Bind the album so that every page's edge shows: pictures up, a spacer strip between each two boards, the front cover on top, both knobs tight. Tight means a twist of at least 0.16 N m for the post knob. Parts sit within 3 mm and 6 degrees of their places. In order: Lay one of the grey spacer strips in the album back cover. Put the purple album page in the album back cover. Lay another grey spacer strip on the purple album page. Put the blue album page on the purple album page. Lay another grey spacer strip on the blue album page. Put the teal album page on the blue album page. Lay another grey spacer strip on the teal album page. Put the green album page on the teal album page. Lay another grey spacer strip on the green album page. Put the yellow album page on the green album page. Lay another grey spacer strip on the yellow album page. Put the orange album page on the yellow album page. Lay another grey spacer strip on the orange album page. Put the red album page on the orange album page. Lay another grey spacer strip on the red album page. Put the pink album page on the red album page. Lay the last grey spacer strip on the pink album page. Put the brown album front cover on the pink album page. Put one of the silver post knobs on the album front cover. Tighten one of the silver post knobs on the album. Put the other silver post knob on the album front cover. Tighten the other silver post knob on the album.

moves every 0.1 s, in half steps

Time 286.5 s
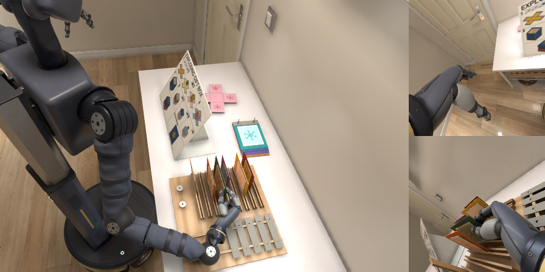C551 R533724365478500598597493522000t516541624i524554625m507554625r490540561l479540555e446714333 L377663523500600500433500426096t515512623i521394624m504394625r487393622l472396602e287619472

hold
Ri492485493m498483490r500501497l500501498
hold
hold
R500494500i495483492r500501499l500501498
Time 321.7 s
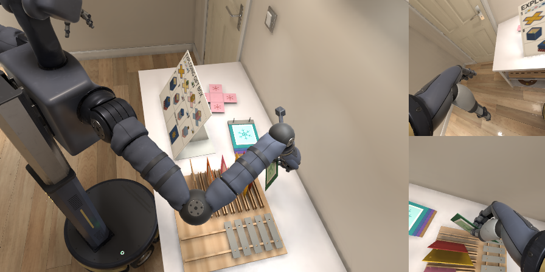C551 R580695381475594522597526497000t514534626i519549622m504548621r490540562l479539556e506669325 L377663523500600500433500426096t515512623i521394624m504394625r487393622l472396602e287619472

R526484476510518514500
R526482476512518513500
R524484476512518511500
R522486481512518511500
R517490493510518514500
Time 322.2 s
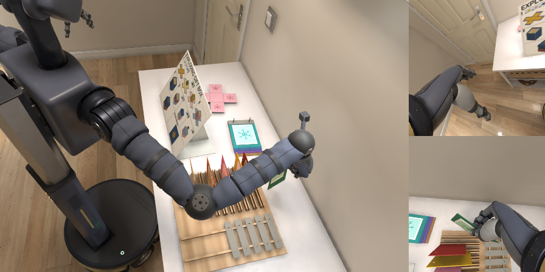C551 R586691376469588537591538485000t514534626i519549622m504548621r490540562l479539556e509664326 L377663523500600500433500426096t515512623i521394624m504394625r487393622l472396602e287619472

R512496507510518514500
R505502525510518514500
R497508540509518516500
R494510550509518516500
R491512555509518516500
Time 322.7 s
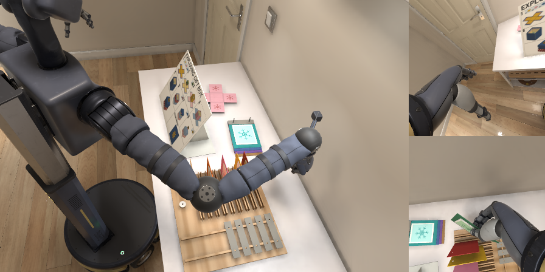C551 R587692383465579550581552474000t514534626i519549622m504548621r490540562l479539556e513661330 L377663523500600500433500426096t515512623i521394624m504394625r487393622l472396602e287619472

R490516559509518516500
R492516559509518516500
R490514559509516516500
R490514559509516516500
R489514560509518516500
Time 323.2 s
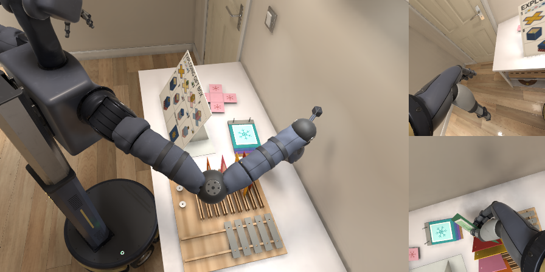C551 R584695400463569562567566467000t514534626i519549622m504548621r490540562l479539556e517668340 L377663523500600500433500426096t515512623i521394624m504394625r487393622l472396602e287619472

R489516560509518516500
R488516558509516516500
R487518556510516518500
R488516558509518516500
R487516560509518516500
